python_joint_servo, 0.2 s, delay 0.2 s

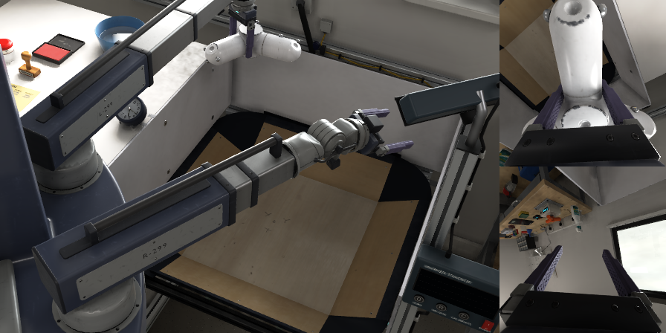R joints -17 35 74 0 -20 17, 750 49 725, 90 28 -35, -19 94 28, 80. L joints 41 177 177 0 -90 -23, 616 669 568, 0 0 -100, -31 95 0, 65. Torso joints 918. Camera 40 -832 1627, 28 67 -69, 94 -35 4
right.servo_j([-0.302, 0.035, 0.074, -0.006, -0.353, 0.305])
right.gripper.move(0.080)
left.servo_j([0.722, 0.177, 0.177, -0.001, -1.571, -0.407])
left.gripper.move(0.065)
torso.move(0.918)

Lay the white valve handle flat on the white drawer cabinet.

right.servo_j([-0.302, 0.035, 0.074, -0.007, -0.352, 0.306])
left.servo_j([0.828, 0.170, 0.170, -0.001, -1.568, -0.440])
left.gripper.move(0.056)
